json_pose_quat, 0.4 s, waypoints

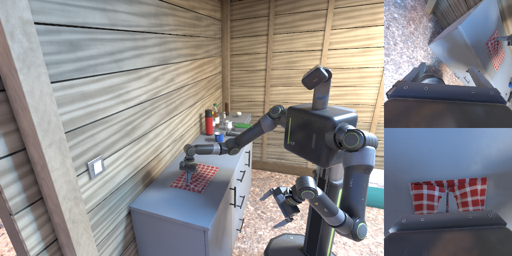R 674 -369 44, 16 9 -98, 71 -71 5, 3. L 496 177 159, 33 -49 -80, -9 -86 50, 110. Camera 1047 769 830, -33 -88 -34, -93 37 -6
{"right": {"position": [0.674, -0.369, 0.044], "rotation": [0.011, -0.919, -0.384, -0.092], "gripper": 0.003}, "left": {"position": [0.496, 0.177, 0.159], "rotation": [0.261, 0.950, 0.001, 0.172], "gripper": 0.110}}

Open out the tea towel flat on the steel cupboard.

{"right": {"position": [0.595, -0.446, 0.148], "rotation": [0.045, -0.917, -0.380, -0.114], "gripper": 0.006}, "left": {"position": [0.496, 0.177, 0.160], "rotation": [0.260, 0.950, 0.001, 0.173]}}
